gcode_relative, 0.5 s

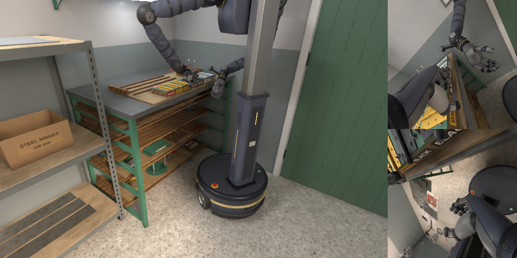R 121 114 867, -84 54 -3, 23 32 -92, 45, tips 15 17 124, 21 77 125, 4 77 125, -12 78 122, -27 80 109. L 213 230 909, 23 -26 -94, -45 82 -34, 15, tips 18 -26 107, 17 -67 108, 6 -44 74, -10 -40 66, -22 -39 60. Base. Camera -1069 830 1314, 80 -38 -46, -42 -91 1

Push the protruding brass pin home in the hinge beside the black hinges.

T1 G91 G1 X0.0 Y0.0 Z0.0 A0.0 B0.0 C0.0 S45.3
T2 G91 G1 X10.2 Y5.3 Z0.1 A0.0 B0.0 C0.0 S14.9
T2 M100 (thumb) -1.8 -0.5 -0.3
